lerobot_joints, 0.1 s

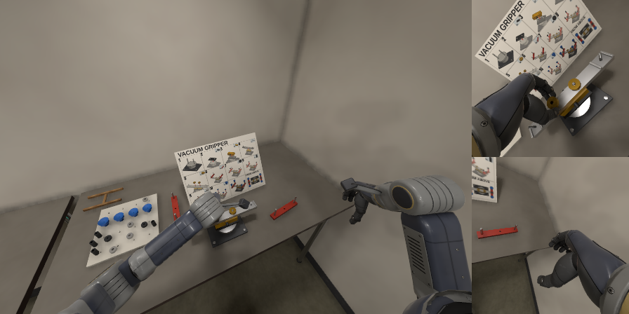R joints 79 47 -49 123 38 -108 23, 392 -391 240, 0 0 -100, 92 -39 0, 72, tips 15 3 124, 21 91 125, 4 90 125, -13 91 121, -28 91 109. L joints 20 39 -68 106 6 -98 57, 472 45 123, 0 0 -100, -100 -9 0, 22, tips 15 -27 124, 24 -64 125, 6 -64 125, -10 -42 56, -22 -42 51. Torso joints 654. Base. Camera 120 -7 678, 79 -5 -61, -7 -100 0
{"right_j1.pos": 78.7, "right_j2.pos": 46.8, "right_j3.pos": -49.0, "right_j4.pos": 123.2, "right_j5.pos": 38.5, "right_j6.pos": -108.2, "right_j7.pos": 23.2, "right_grip.pos": 75, "right_thumb_x.pos": 15.1, "right_thumb_y.pos": 3.1, "right_thumb_z.pos": 124.0, "right_index_x.pos": 21.1, "right_index_y.pos": 90.5, "right_index_z.pos": 124.9, "right_middle_x.pos": 3.7, "right_middle_y.pos": 90.0, "right_middle_z.pos": 125.0, "right_ring_x.pos": -12.9, "right_ring_y.pos": 90.6, "right_ring_z.pos": 121.4, "right_little_x.pos": -27.6, "right_little_y.pos": 90.7, "right_little_z.pos": 108.7, "left_j1.pos": 20.1, "left_j2.pos": 38.9, "left_j3.pos": -67.9, "left_j4.pos": 105.7, "left_j5.pos": 5.7, "left_j6.pos": -98.3, "left_j7.pos": 57.2, "left_grip.pos": 23, "left_thumb_x.pos": 15.2, "left_thumb_y.pos": -27.4, "left_thumb_z.pos": 124.0, "left_index_x.pos": 23.8, "left_index_y.pos": -64.4, "left_index_z.pos": 125.1, "left_middle_x.pos": 6.3, "left_middle_y.pos": -63.8, "left_middle_z.pos": 125.3, "left_ring_x.pos": -10.1, "left_ring_y.pos": -42.2, "left_ring_z.pos": 56.1, "left_little_x.pos": -22.0, "left_little_y.pos": -42.2, "left_little_z.pos": 50.6, "t1.pos": 653.6, "forward.pos": 0.0, "left.pos": 0.0, "turn_left.pos": 0.0}

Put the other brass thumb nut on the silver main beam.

{"right_j1.pos": 78.7, "right_j2.pos": 46.8, "right_j3.pos": -49.0, "right_j4.pos": 123.2, "right_j5.pos": 38.5, "right_j6.pos": -108.2, "right_j7.pos": 23.2, "right_grip.pos": 75, "right_thumb_x.pos": 15.1, "right_thumb_y.pos": 3.2, "right_thumb_z.pos": 124.0, "right_index_x.pos": 21.1, "right_index_y.pos": 90.4, "right_index_z.pos": 124.9, "right_middle_x.pos": 3.7, "right_middle_y.pos": 89.9, "right_middle_z.pos": 125.0, "right_ring_x.pos": -12.9, "right_ring_y.pos": 90.6, "right_ring_z.pos": 121.3, "right_little_x.pos": -28.1, "right_little_y.pos": 92.6, "right_little_z.pos": 108.0, "left_j1.pos": 20.2, "left_j2.pos": 38.5, "left_j3.pos": -68.2, "left_j4.pos": 105.3, "left_j5.pos": 5.3, "left_j6.pos": -97.7, "left_j7.pos": 57.3, "left_grip.pos": 7, "left_thumb_x.pos": 16.2, "left_thumb_y.pos": -40.4, "left_thumb_z.pos": 121.0, "left_index_x.pos": 22.8, "left_index_y.pos": -58.8, "left_index_z.pos": 123.7, "left_middle_x.pos": 6.0, "left_middle_y.pos": -57.1, "left_middle_z.pos": 123.3, "left_ring_x.pos": -10.2, "left_ring_y.pos": -42.4, "left_ring_z.pos": 56.0, "left_little_x.pos": -21.5, "left_little_y.pos": -41.7, "left_little_z.pos": 50.9, "t1.pos": 653.6, "forward.pos": 0.0, "left.pos": 0.0, "turn_left.pos": 0.0}
